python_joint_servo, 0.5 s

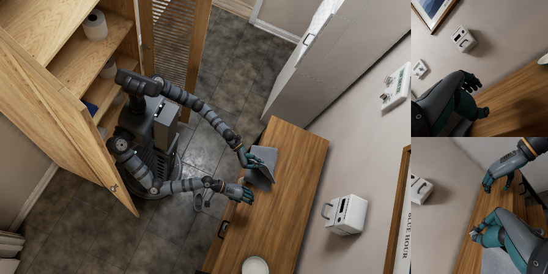R joints -58 16 -136 67 -33 -29 84, -605 -63 946, -97 -20 -10, -18 96 -22, 0, tips 18 36 126, 18 53 126, 6 45 62, -10 43 56, -22 42 51. L joints -57 19 -136 69 3 -34 -47, -604 138 906, -71 -6 -70, 69 8 -72, 51, tips 15 -14 125, 21 -80 125, 4 -80 126, -13 -81 122, -27 -83 109. Torso joints 603. Camera -346 549 2402, 4 -39 -92, -91 -39 13
right.servo_j([-1.016, 0.278, -2.381, 1.173, -0.574, -0.506, 1.472])
right.gripper.move(0.000)
right.move_thumb(0.018, 0.036, 0.126)
right.move_index(0.018, 0.053, 0.126)
right.move_middle(0.006, 0.045, 0.062)
right.move_ring(-0.010, 0.043, 0.056)
right.move_little(-0.022, 0.042, 0.051)
left.servo_j([-0.990, 0.329, -2.382, 1.211, 0.051, -0.592, -0.820])
left.gripper.move(0.051)
left.move_thumb(0.015, -0.014, 0.125)
left.move_index(0.021, -0.080, 0.125)
left.move_middle(0.004, -0.080, 0.126)
left.move_ring(-0.013, -0.081, 0.122)
left.move_little(-0.027, -0.083, 0.109)
torso.move(0.603)

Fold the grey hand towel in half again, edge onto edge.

right.servo_j([-0.993, 0.333, -2.442, 1.176, -0.358, -0.377, 0.987])
right.move_thumb(0.017, 0.058, 0.118)
right.move_index(0.019, 0.035, 0.119)
right.move_little(-0.021, 0.042, 0.051)
left.servo_j([-0.931, 0.318, -2.372, 1.276, 0.120, -0.567, -0.832])
left.gripper.move(0.052)
left.move_thumb(0.015, -0.013, 0.125)
